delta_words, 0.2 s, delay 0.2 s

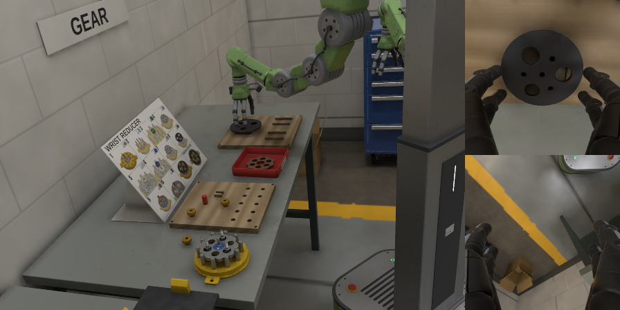R 592 616 1904, 0 100 0, -83 0 -56, 126, tips 18 -74 147, 18 74 147, -18 74 147, -18 -74 147. L -45 703 1778, 0 100 0, -28 0 -96, 104, tips 19 60 147, 18 -59 147, -18 -60 147, -18 61 147. Base. Camera 761, -6 44 90, 99 14 0

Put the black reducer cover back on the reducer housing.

R away 1 L left 2 down 1 near 1 tipaway 0 open 1t500500500i500500500m500500500r500500500 B500500500
